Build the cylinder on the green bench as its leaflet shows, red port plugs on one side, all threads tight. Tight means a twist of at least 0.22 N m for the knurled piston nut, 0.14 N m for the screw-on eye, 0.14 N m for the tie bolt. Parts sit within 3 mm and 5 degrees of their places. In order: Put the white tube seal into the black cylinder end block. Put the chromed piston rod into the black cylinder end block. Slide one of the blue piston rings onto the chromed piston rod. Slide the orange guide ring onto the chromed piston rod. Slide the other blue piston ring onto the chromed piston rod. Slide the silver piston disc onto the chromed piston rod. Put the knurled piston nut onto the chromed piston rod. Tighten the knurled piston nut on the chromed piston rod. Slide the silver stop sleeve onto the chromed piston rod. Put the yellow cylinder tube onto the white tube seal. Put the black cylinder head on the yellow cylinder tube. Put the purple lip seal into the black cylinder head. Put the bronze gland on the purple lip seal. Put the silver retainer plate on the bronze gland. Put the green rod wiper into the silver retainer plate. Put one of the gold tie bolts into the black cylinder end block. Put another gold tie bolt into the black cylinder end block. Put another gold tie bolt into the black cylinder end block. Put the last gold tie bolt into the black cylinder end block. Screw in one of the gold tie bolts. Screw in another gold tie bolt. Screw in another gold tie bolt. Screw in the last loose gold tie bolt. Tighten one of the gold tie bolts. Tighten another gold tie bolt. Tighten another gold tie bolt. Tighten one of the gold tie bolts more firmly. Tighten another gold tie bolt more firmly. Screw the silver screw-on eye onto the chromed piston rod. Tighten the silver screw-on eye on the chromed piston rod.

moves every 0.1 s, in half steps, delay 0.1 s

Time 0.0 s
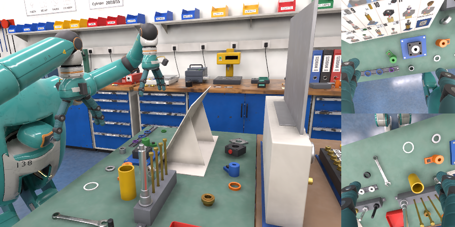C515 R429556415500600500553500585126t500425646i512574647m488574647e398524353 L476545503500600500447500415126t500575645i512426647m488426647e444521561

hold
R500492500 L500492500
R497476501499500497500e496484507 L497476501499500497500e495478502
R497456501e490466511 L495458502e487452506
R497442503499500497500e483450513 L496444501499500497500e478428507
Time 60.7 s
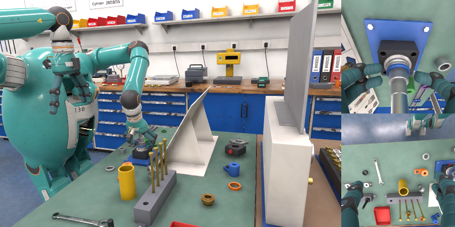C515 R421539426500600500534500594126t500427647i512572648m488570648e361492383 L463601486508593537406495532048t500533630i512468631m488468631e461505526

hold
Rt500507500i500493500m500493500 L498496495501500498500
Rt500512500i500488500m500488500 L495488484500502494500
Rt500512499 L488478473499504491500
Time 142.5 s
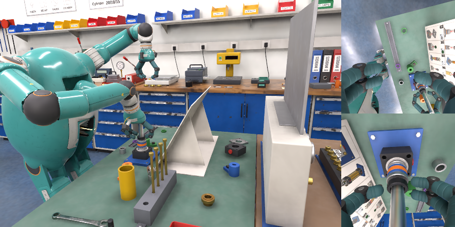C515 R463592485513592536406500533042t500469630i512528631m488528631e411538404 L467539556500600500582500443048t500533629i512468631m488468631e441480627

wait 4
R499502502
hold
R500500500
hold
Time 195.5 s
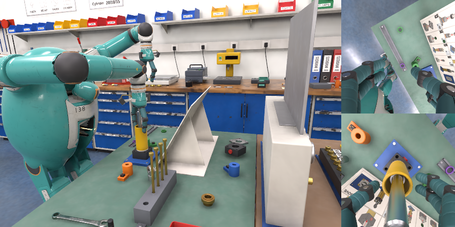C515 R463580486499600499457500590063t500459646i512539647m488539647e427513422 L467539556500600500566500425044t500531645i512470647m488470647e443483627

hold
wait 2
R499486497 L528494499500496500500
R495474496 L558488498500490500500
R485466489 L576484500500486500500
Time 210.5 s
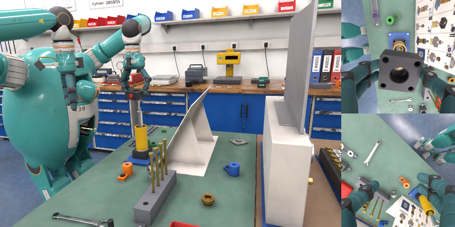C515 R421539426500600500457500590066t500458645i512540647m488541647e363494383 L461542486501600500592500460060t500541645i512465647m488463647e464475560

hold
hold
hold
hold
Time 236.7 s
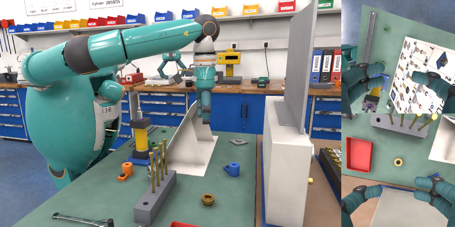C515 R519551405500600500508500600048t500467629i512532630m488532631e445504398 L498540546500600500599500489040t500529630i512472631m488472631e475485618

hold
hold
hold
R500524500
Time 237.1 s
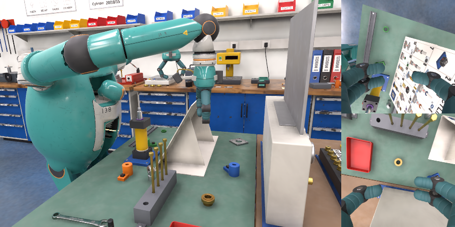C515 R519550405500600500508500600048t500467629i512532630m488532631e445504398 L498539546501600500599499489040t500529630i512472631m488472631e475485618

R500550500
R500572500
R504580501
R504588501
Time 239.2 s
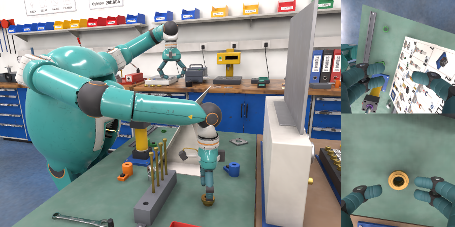C515 R521606405500600500508500600048t500467629i512532630m488532631e448532402 L498539546501600500599499489040t500529630i512472631m488472631e475485618

R500526500
R500520500
R500512500
R500508500
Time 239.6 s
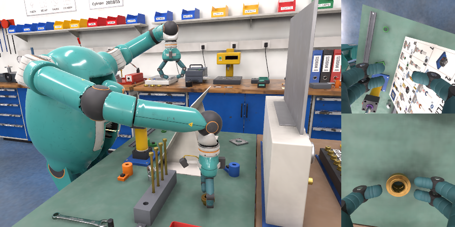C515 R521612405500600500508500600048t500467629i512532630m488532631e449536404 L498539546501600500599499489040t500529630i512472631m488472631e475485618

hold
hold
hold
R498498499t500504500i500495500m500495500
hold
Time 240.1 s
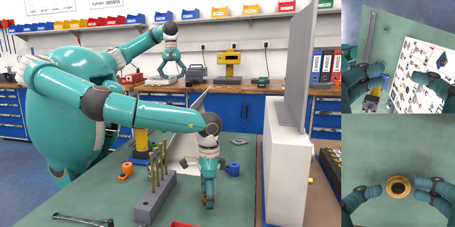C515 R521612405500600500508500600048t500467629i512532630m488532631e449536404 L498539546501600500599499489040t500529630i512472631m488472631e475485618

R498498499t500504500m500495500
Rt500506500i500495500m500495500
Ri500495500m500495500
Rm500495500
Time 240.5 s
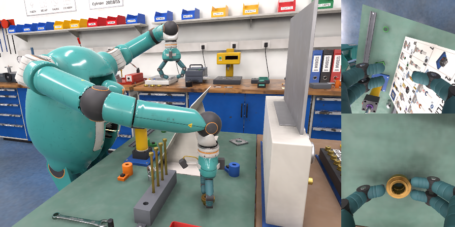C515 R521612405500600500508500600036t500473629i512526630m488526631e448536404 L498539546501600500599499489040t500529630i512472631m488472631e475485618

Rt500500501i500496500m500495500
Rt500498500i500500501m500499500
Rt500501499i500498500m500498499
Rt500502498i500498499
Rt500504499i500497499m500496499
Ri500497499m500496499
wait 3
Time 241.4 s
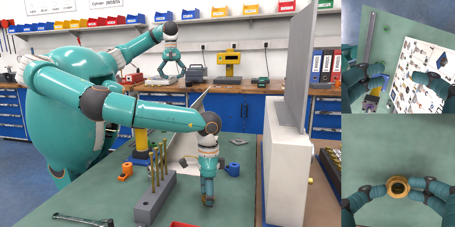C515 R521612405500600500508500600032t500474629i512523631m488523631e449536404 L498539546501600500599499489040t500529630i512472631m488472631e475485618

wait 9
R500494500
R499486502
R501478503
R503470503501498498500t500505498i500496499m500495498
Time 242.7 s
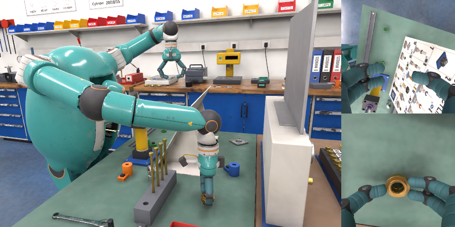C515 R521610405500600500508500600032t500474630i512523631m488522631e448535403 L498539546501600500599499489040t500529630i512472631m488472631e475485618

R499458508501492498500
R494446513500486500500t500506497i500495498
R487430519499478502500e491456478
R483416526499472502500t500508497i500494498m500494498e488448475
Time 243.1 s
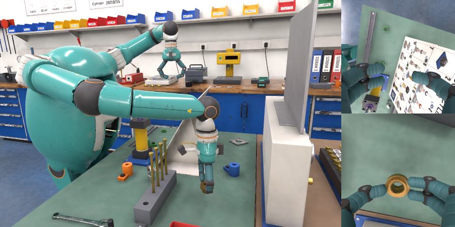C515 R520600407501600500500500600032t500474630i512522631m488522631e447531400 L498539546501600500599499489040t500529630i512472631m488472631e475485618

R480404527500468500500e483448475
R478400528502466501500t500509496i500493497m500493497e484448480
R478398528502466501500e486448487
R476402528501466503500e489452490
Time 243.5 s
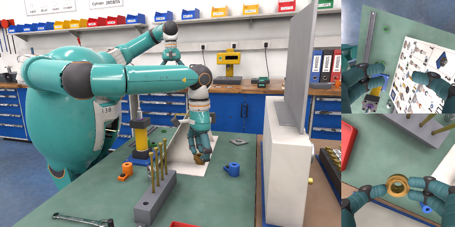C515 R516578413501600500475500597031t500474630i512522631m488522631e443519394 L498539546501600500599499489040t500529630i512472631m488472631e475485618

R476400528500464500500e490450492
R473404531500464500500
R467410542500464500500
R459428554501464503500
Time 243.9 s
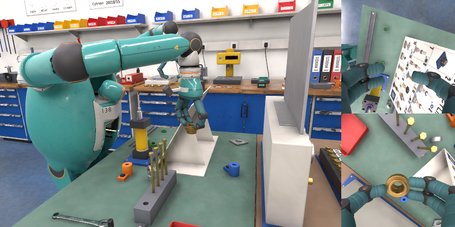C515 R510557420501600500450501587031t500474630i512522631m488522631e440508392 L498539546501600500599499489040t500529630i512472631m488472631e475485618

R449460569501464503500
R441488579499466502500
R437502584499466502500e498494499
R437502586502466501500
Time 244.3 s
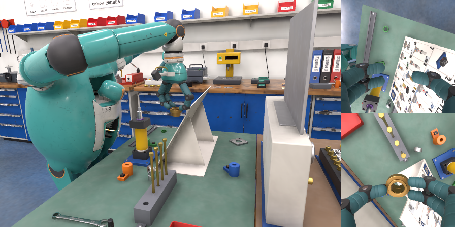C515 R500550433500600500431501572031t500474630i512522631m488522631e439504392 L498539546501600500599499489040t500529630i512472631m488472631e475485618

R436500588502466501500
R436498588502466501500
R439496587501466503500
R439496585499466502500
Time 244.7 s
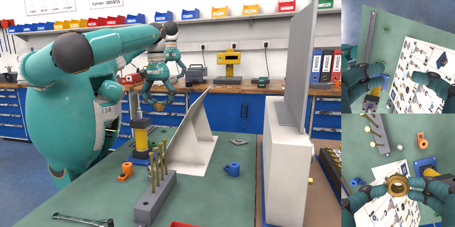C515 R484550455501600500412500548031t500474630i512522631m488522631e441503393 L498539546501600500599499489040t500529630i512472631m488472631e475485618

R439498587500466500500e531490538
R438498589502466501500e534488543
R441498586502466501500
R445502576501468503500
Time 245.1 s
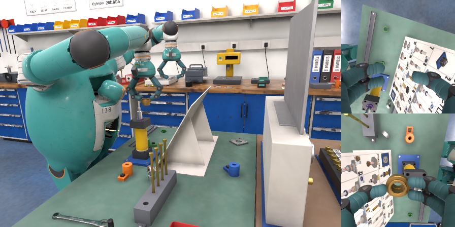C515 R470549474501600500403501524031t500474630i512522631m488522631e448501402 L498539546501600500599499489040t500529630i512472631m488472631e475485618

R460508556499476502500
R473514535500484500500
R487510519
R496504505502498501500
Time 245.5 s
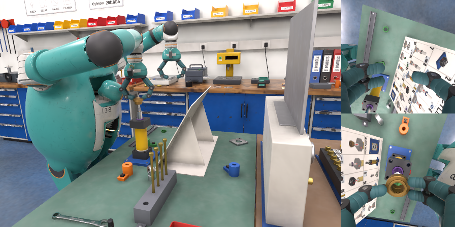C515 R462551485500600500400500508031t500474630i512522631m488522631e454501411 L498539546501600500599499489040t500529630i512472631m488472631e475485618

hold
hold
hold
R502504501503500497500
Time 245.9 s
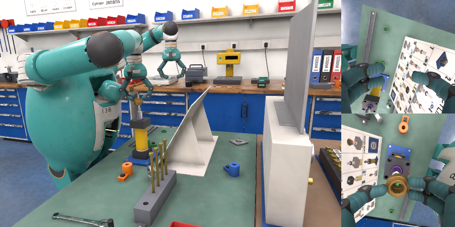C515 R462551485500600500400500507031t500474630i512522631m488522631e455502411 L498539546501600500599499489040t500529630i512472631m488472631e475485618

R502508501506500496500
R503510499504500495500
R501508498504500495500
R500508500
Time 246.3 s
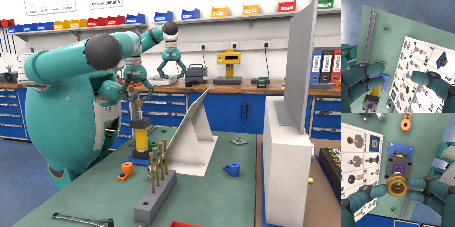C515 R463553485503600503400503507031t500474630i512522631m488522631e454503410 L498539546501600500599499489040t500529630i512472631m488472631e475485618

R502510501
R502510501
R500510500
R500510500
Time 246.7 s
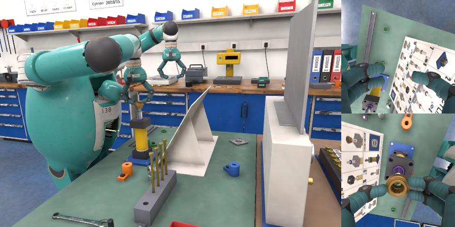C515 R463555486504600504400504507031t500474630i512522631m488522631e454505409 L498539546501600500599499489040t500529630i512472631m488472631e475485618

R500512500
R500512500
R498510499
R500508500
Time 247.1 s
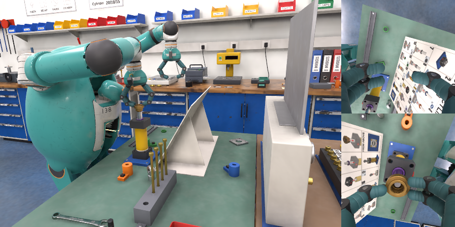C515 R463558485504600504400504507031t500474630i512522631m488522631e454506409 L498539546501600500599499489040t500529630i512472631m488472631e475485618

R500508500
R500508500
R498508499
R498510499
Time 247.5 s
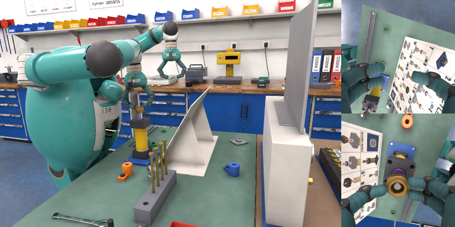C515 R463560485504600504400504507031t500474630i512522631m488522631e454508409 L498539546501600500599499489040t500529630i512472631m488472631e475485618

R500510500
R500510500
R500510500
R500510500t500509495i500494498
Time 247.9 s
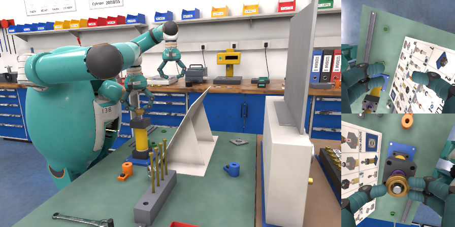C515 R463562485504600504400504507031t500474630i512522631m488522631e454509409 L498539546501600500599499489040t500529630i512472631m488472631e475485618

R500510500
R498510499
R498510499
R500510500
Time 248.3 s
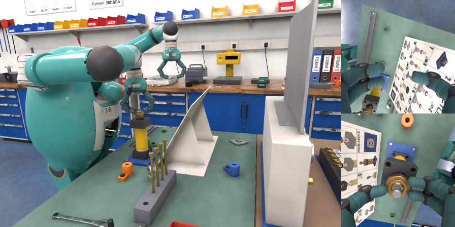C515 R463565485504600504400504507031t500474630i512522631m488522631e454511409 L498539546501600500599499489040t500529630i512472631m488472631e475485618

R500512500
R500512500
R500510500
R500508500
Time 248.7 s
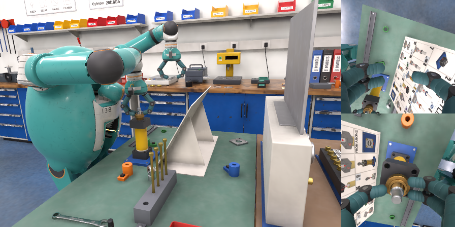C515 R463568485504600504400504507031t500474630i512522631m488522631e454512409 L498539546501600500599499489040t500529630i512472631m488472631e475485618

R500510500
R500510500
R500510500
hold
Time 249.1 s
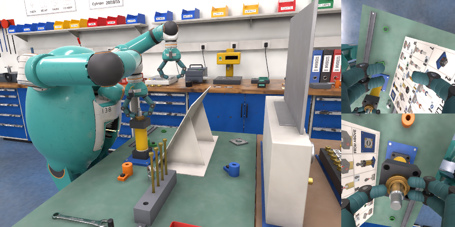C515 R463570485504600504400504507031t500474630i512522631m488522631e454514409 L498539546501600500599499489040t500529630i512472631m488472631e475485618

hold
Rt500507497i500495498m500494498
R500502500t500502499i500498499m500498499
Rt500499500i500501500m500501500
Rt500498500i500502500m500502500
Rt500496500i500504500m500504500
Rt500495500i500505500m500505500
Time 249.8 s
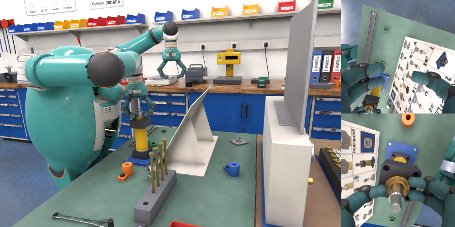C515 R463570485504600504400504507033t500473630i512523631m488523631e454514409 L498539546501600500599499489040t500529630i512472631m488472631e475485618

Rt500494500i500508500m500508500
hold
hold
hold
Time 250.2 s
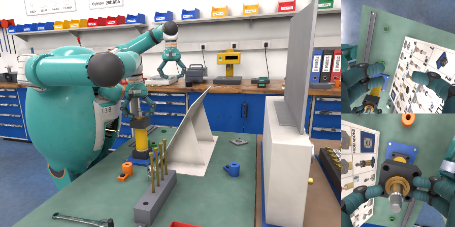C515 R463570486504600504400504507047t500467630i512531631m488531631e454514409 L498539546501600500599499489040t500529630i512472631m488472631e475485618

hold
hold
Rt500501500
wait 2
R501488498 L523498508500490500500
R500476494500502500500 L549498517500478500500
R496474480500508500500 L569500521500470500500
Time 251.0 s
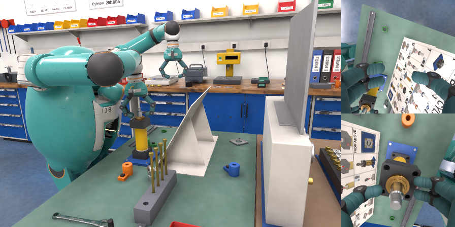C515 R463568485504600504400504508048t500467630i512532631m488532631e454514409 L502539547501600500600499495040t500529630i512472631m488472631e475485618

R494476462499516502500 L580500525500466500500
R493474441499522502500 L585498529500464500500
R490470425499528502500e445472437 L586498532500464500500
R485468415499532502500 L588498532501462498500
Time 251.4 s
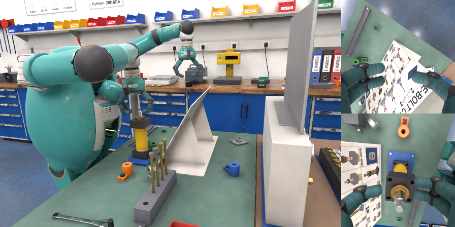C515 R461563475504600503402503521048t500467630i512532631m488532631e449510401 L519539553500600500598500521040t500529630i512472631m488472631e477487616

R485466408499534502500 L588496534501462498500
R483464408499536504500 L588498532502464501500
R485460408499536504500 L587500530500464500500
R485462408499534504500 L581500528501466498500e527500465
